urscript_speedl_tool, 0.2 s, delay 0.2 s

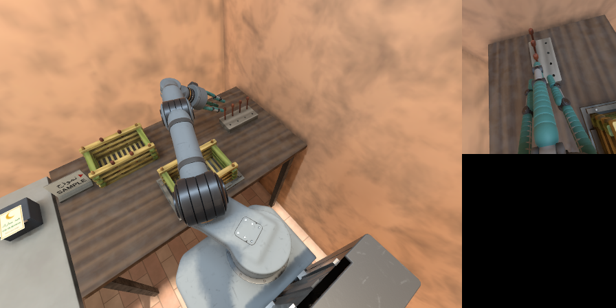R -56 710 827, 61 65 45, 78 -38 -50, 38. Base. Camera 860, 0 80 59, 100 0 0

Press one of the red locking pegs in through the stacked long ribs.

speedl(in_tool([0.000, 0.001, 0.067, -0.05, 0.02, -0.02]), a=5)
rq_move(191)
set_base([0.000, 0.000, 0.00])
